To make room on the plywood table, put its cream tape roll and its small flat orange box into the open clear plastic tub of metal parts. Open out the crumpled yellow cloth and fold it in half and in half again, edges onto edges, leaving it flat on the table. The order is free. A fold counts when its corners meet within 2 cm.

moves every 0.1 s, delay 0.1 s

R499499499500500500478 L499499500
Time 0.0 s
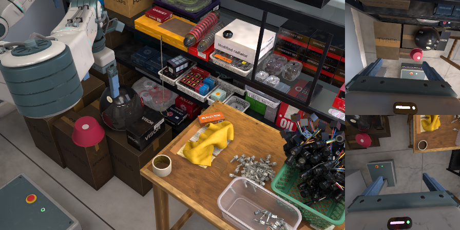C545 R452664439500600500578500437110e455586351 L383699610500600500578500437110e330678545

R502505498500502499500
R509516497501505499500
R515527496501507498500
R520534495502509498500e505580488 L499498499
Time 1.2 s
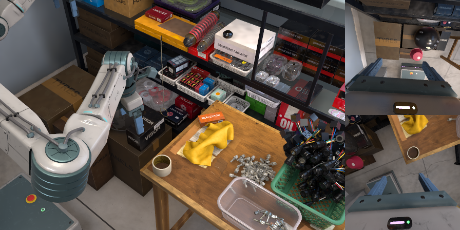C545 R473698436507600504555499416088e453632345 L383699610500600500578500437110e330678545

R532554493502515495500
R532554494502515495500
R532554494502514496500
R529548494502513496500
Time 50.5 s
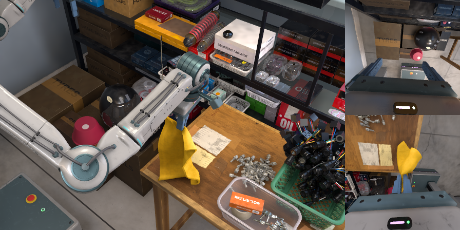C545 R509697433487599502451496413005e454661366 L383699610500600500578500437110e330678545

R518530522502501498500
R518531523502501498500
R518530524503501497500
R518530524
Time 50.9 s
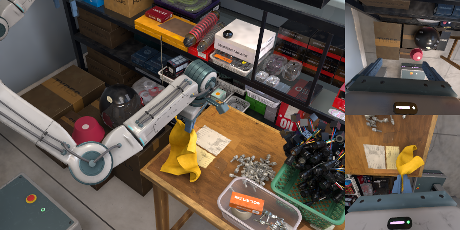C545 R515708440489599505450499413005e453671379 L383699610500600500578500437110e330678545

R518529523502501497500
R518529523502501497500
R519528524502502496500
R519526525502503495500
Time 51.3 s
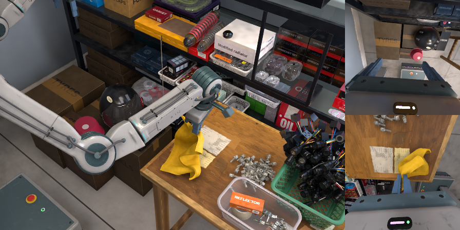C545 R521719448491599507449502414005e452677391 L383699610500600500578500437110e330678545

R519525525501504495500
R519523524500504494500
R520523525500505494500
R520522525500505494500
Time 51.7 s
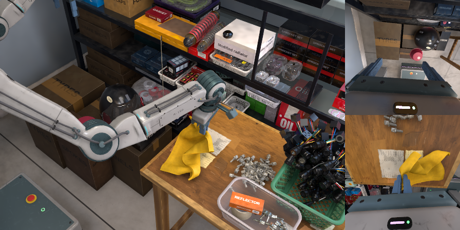C545 R528728457497600509446505416004e452679403 L383699610500600500578500437110e330678545

R520522526500505494500
R520522525500505494500
R521521525500505494500
R521521525500505494500
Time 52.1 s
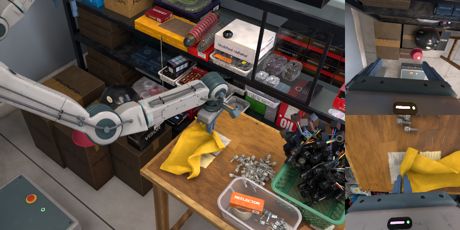C545 R535736465503600508442509419004e453677416 L383699610500600500578500437110e330678545

R519519524500505494500
R516517521499504494500
R510510514500503496500
hold
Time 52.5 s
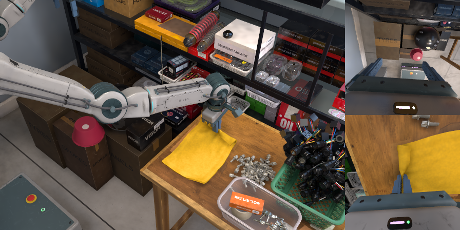C545 R542743473509599508439512422004e455670430 L383699610500600500578500437110e330678545

hold
hold
hold
hold
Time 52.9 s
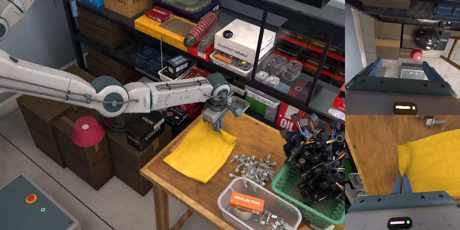C545 R543744474510599508438512422004e456667433 L383699610500600500578500437110e330678545

hold
R502497504503500497526
R505494507506500495500
R506488508506500495500
R505480507504500497529
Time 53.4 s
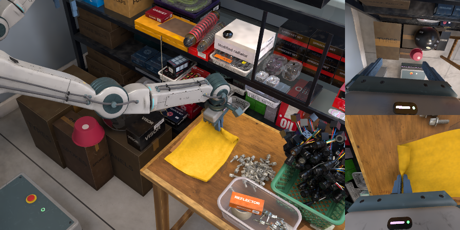C545 R544743476513598511439517423017e456668433 L383699610500600500578500437110e330678545

R503468506500500500500
R501457504496500502500
R500445502493501504500
R499439500492501505500
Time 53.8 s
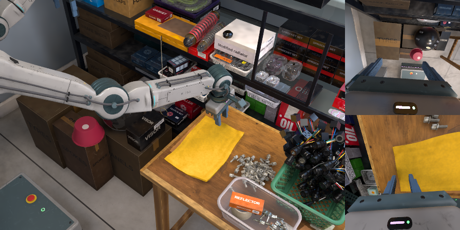C545 R546733478513598511439517423033e457668432 L383699610500600500578500437110e330678545

R500435499492500506500
R499436498491500506500
R499444498492500505500
R498456498494500504500
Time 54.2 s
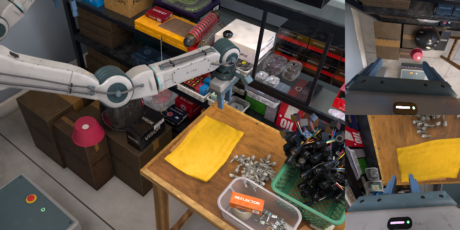C545 R546713478507600502438506422033e460660435 L383699610500600500578500437110e330678545

R498473499
R498486499498500501500
hold
hold
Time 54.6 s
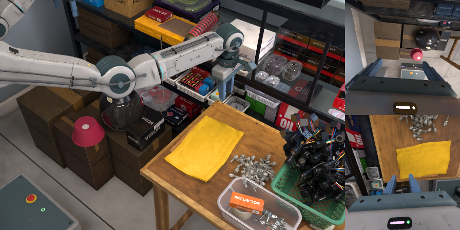C545 R546704477505600497438501422033e462654438 L383699610500600500578500437110e330678545

hold
R498500500 L499501500
R498505500e501501504 L499506500e501505501
R498512499e501509504 L499513499e501513501
R498521499e501518503 L499522499e501521501
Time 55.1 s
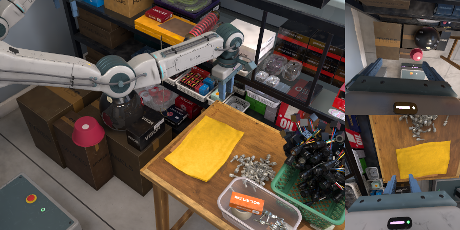C545 R546705478505600497438500422033e462654439 L383699610500600500578500437110e330678544

R498529500e501522503 L499529500e500526500
R498530500e500523503 L499531500e500527500
R498528500e500522504 L498529500e500526500
R498523499e501521503 L498524500e500524501
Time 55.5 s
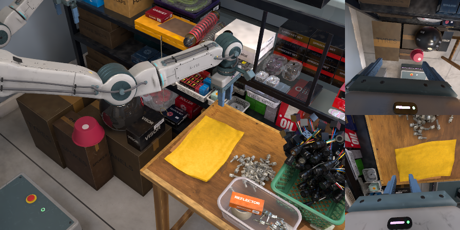C545 R546714477504600497438500422033e462662439 L383708610500600500578500437110e329686544

R498522499e501521503 L498523500e501523501
R498522499e501521503 L499523500e501524501
R498523500e501522503 L499524500e501524501
R498523500e501522503 L499524500e501525501
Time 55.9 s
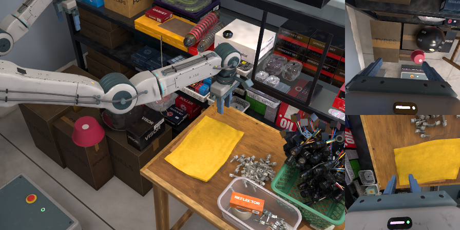C545 R546722477504600497438500422033e462670439 L383717610500600500578500437110e329695544

R498524500e501522503 L499524499e501525501
R498523499e501522503 L498524499e501525501
R498521499e501522503 L499522499e501524501
R498515499e501520502 L499517500e502521503
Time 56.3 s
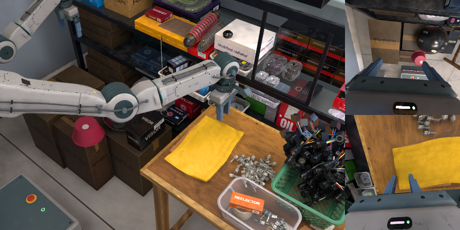C545 R546731477504600497438500422033e462679439 L383726610500600500578500437110e329703544

hold
hold
hold
hold
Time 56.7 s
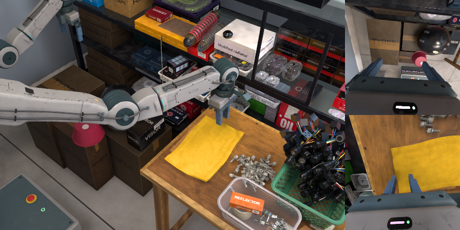C545 R546735478504600497438500422033e462685438 L383730610500600500578500437110e330709545

hold
hold
R499500501
R501505505497498497500
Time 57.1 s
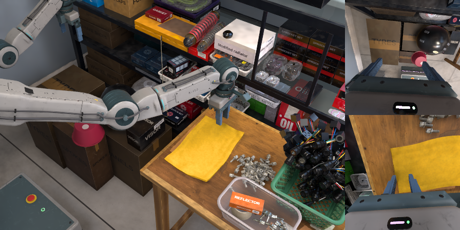C545 R546735477504600497438500422033e462685438 L383730610500600500578500437110e330709545

R504511509494496493500
R505517511493496492500
R504521509495496493500
R502521505497498496500
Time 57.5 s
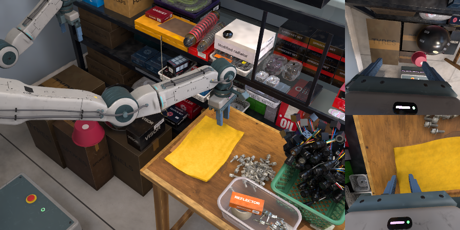C545 R548739480510599492440500420033e461684442 L383730610500600500578500437110e330709545

R500520502499499497491
R498512500
R497506500500500499483
hold
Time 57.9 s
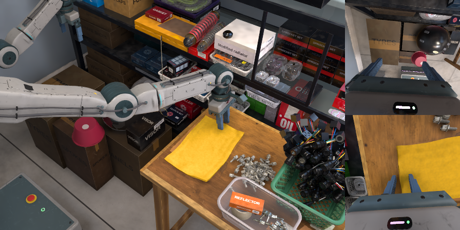C545 R549746481514599490441500419033e460683445 L383730610500600500578500437110e330709545

R498500500500500500488
hold
R498500500500500500495
R498500499500500500495
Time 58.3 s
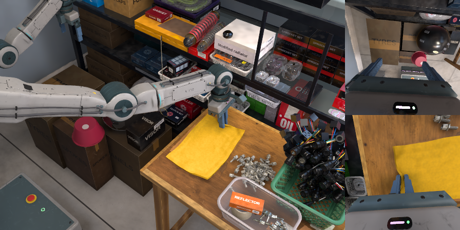C545 R549746481514599490441500419010e460683445 L383730610500600500578500437110e330709545

hold
hold
hold
R498501498500500500490
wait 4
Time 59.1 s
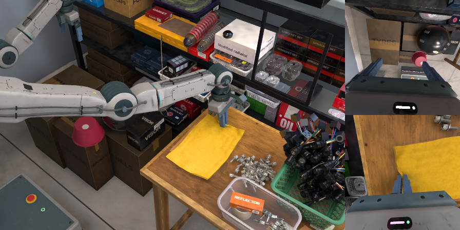C545 R549746481514598490442500419003e460682445 L383730610500600500578500437110e330709545

hold
R495490495
R491478490500499501500
R487466482
R484458477501498501500
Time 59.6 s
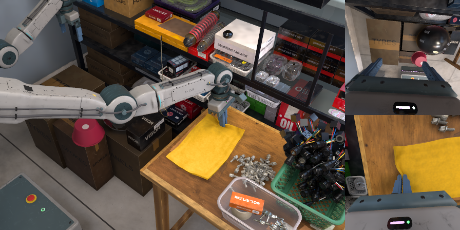C545 R548744480514598490442500419003e460686443 L383730610500600500578500437110e330709545

R480457471
R476460468501498501500
R474467464500498502500
R472472461500498502500
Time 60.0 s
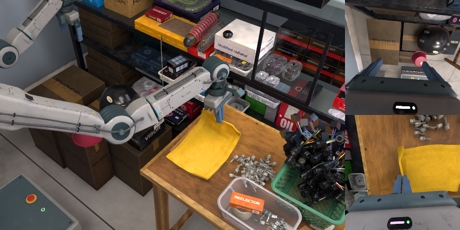C545 R543731472514599491443501418003e459696431 L383730610500600500578500437110e330709545

R471480458500498502500
R469486456
R468495455500498502500
R468502455
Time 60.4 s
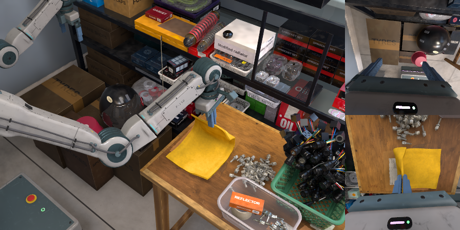C545 R534724459513599492445500416003e458702414 L383730610500600500578500437110e330709545

R469511457501498502500
R471518459501498502500
R473526462
R476530466501498502500
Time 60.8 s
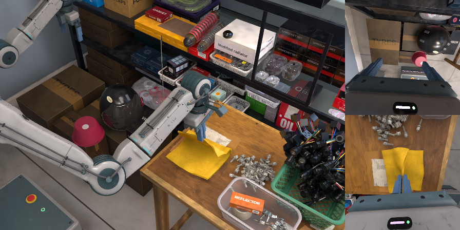C545 R524727445512599493447500415003e455704391 L383730610500600500578500437110e330709545

R480531473
R485529479500498501500
R488526485
R491523488500499500500
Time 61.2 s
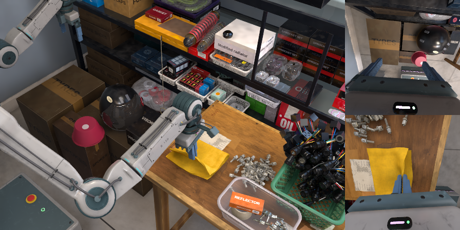C545 R518737435511599493448500414003e451703375 L383730610500600500578500437110e330709545

R493515492
R496507495
hold
hold
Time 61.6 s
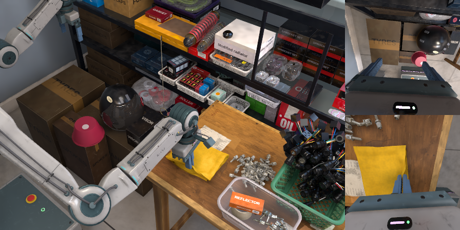C545 R516744432510599494449500414003e448703370 L383730610500600500578500437110e330709545

R499498500500499500500
hold
hold
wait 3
R500499500
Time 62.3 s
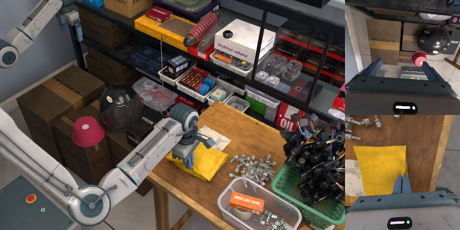C545 R516744432510599494450500414003e449703370 L383730610500600500578500437110e330709545

hold
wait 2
R498499503500502500500
R497498505500504500514
R496498503500504500513
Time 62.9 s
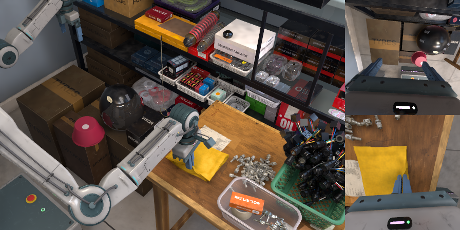C545 R516744432510599494449500414003e449703370 L383730610500600500578500437110e330709545

R495498499500502500523
R494499495
R494497494
R494485495
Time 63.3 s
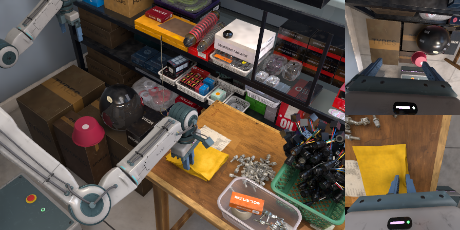C545 R515744432510599493446500416017e448704370 L383730610500600500578500437110e330709545

R495473499500499500523
R496466505500494500500
R497468510499486499500
R499476514498475499500
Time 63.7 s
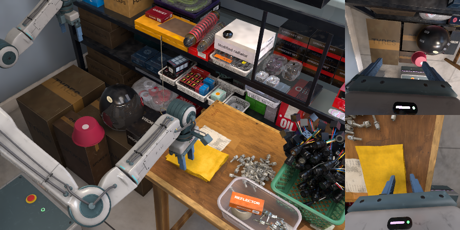C545 R513738432510599493448500415040e450700367 L383730610500600500578500437110e330709545

R500484517497466499500
R501489520497461499500
R501492521497458499500
R501492522497458499500
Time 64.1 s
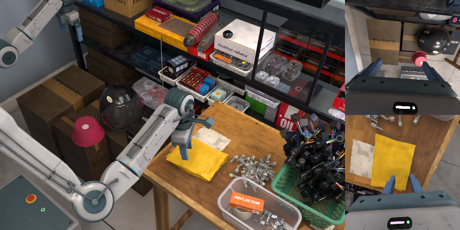C545 R514732437513599495479498402040e451701372 L383730610500600500578500437110e330709545

R501493521496458498500
R501493522496458498500
R501493522496458498500
R501492523497457499500
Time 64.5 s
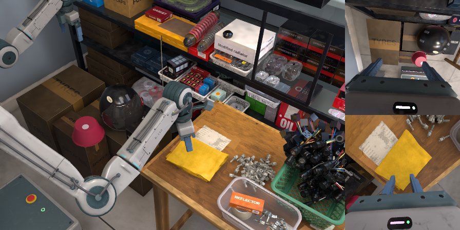C545 R514730444516599498527494404040e451704378 L383730610500600500578500437110e330709545

R501492522497458499500
R501493521497460499500
R500494518497465498500
R500495513498476499500
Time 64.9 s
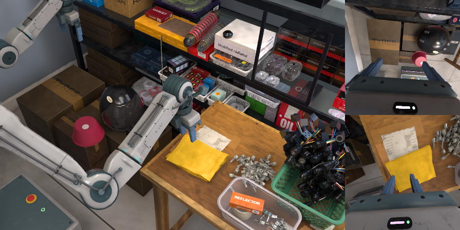C545 R515728452517598503569490428040e451707385 L383730610500600500578500437110e330709545

R499497506499487499500
hold
hold
hold
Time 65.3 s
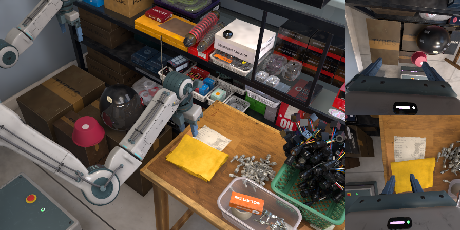C545 R515727455517598505582488445040e451708388 L383730610500600500578500437110e330709545

hold
R496506503499500501500
R494516507497501501500
R491527511496501502500
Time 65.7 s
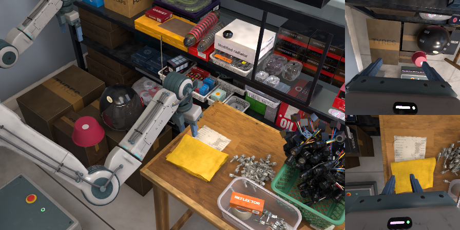C545 R515728455517598504583488445040e451708389 L383730610500600500578500437110e330709545

R490533513495501503500
R491533510
R493530507
R496525502499500500500
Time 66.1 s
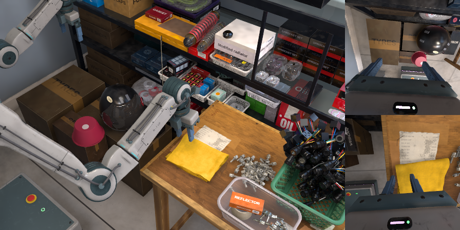C545 R512739459514599500582488445040e447714396 L383730610500600500578500437110e330709545

R498521500499500500490 L498498499
R498514499
R498506500500500500480
hold
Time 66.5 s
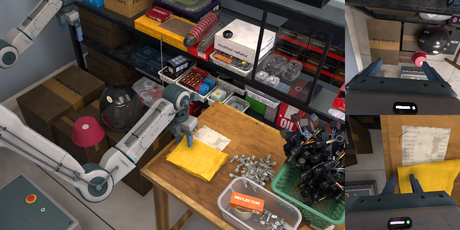C545 R512746459514599499582488445040e444717397 L383730610500600500578500437110e330709545

R499499500501500500470
hold
R499500499500501500495
R499500500500501500495
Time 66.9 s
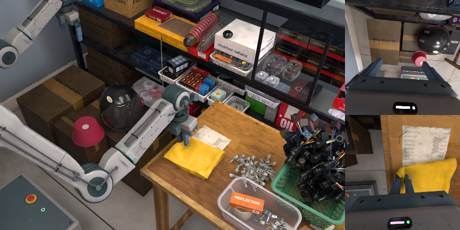C545 R512746459514599499582488445008e444717397 L382730610500600500578500437110e330709545

hold
R500500500500500500500
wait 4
R503490497501500502500
R508479494503500503500
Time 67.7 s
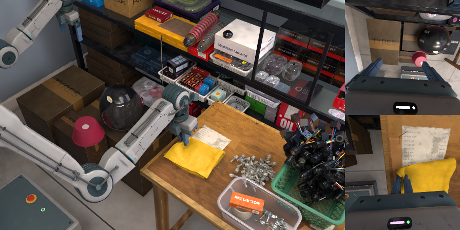C545 R512746459514599499582487444007e444718397 L382730610500600500578500437110e330709545

R514470490504501505500
R518467486504501506500
R522469483504501506500
R526474481504500506500
